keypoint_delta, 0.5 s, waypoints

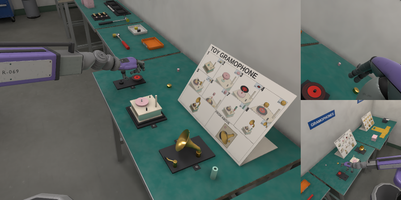R -81 600 979, 30 91 30, 82 -40 40, 75, tips 15 3 121, 24 92 122, 6 93 123, -9 31 79, -18 32 70. Base. Camera 692, 0 62 79, 100 1 0

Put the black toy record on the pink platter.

R497520555501498502487502510t500501500i500500500m500500500r500500499l500500500 B500500500
